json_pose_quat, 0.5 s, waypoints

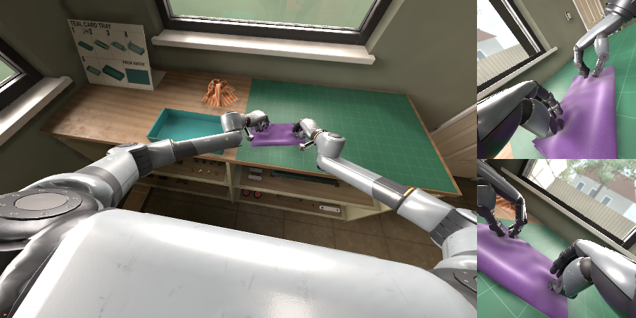R 640 -175 825, 33 19 -92, 90 23 37, 9, tips 17 34 124, 25 59 125, 6 60 124, -14 60 121. L 645 -15 822, 24 -31 -92, -75 54 -38, 6, tips 17 -37 122, 25 -60 125, 6 -60 124, -14 -60 121. Base. Head 10 60. Camera 115 11 1417, 49 9 -87, 17 -98 0
{"right": {"position": [0.640, -0.175, 0.825], "rotation": [0.078, 0.592, 0.782, 0.180], "gripper": 0.009, "thumb": [0.017, 0.034, 0.124], "index": [0.025, 0.059, 0.125], "middle": [0.006, 0.060, 0.124], "ring": [-0.014, 0.060, 0.121]}, "left": {"position": [0.645, -0.015, 0.822], "rotation": [0.040, -0.438, 0.877, -0.194], "gripper": 0.006, "thumb": [0.017, -0.037, 0.122], "index": [0.025, -0.060, 0.125], "middle": [0.006, -0.060, 0.124], "ring": [-0.014, -0.060, 0.121]}, "base": [0.000, 0.000, 0.000], "head": [0.175, 1.048]}

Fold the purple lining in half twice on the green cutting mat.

{"right": {"position": [0.653, -0.165, 0.825], "rotation": [0.070, 0.560, 0.805, 0.183], "gripper": 0.010, "thumb": [0.016, 0.034, 0.123]}, "left": {"position": [0.621, -0.010, 0.815], "rotation": [0.048, -0.476, 0.857, -0.191], "gripper": 0.016, "thumb": [0.016, -0.027, 0.125]}, "head": [0.172, 1.046]}
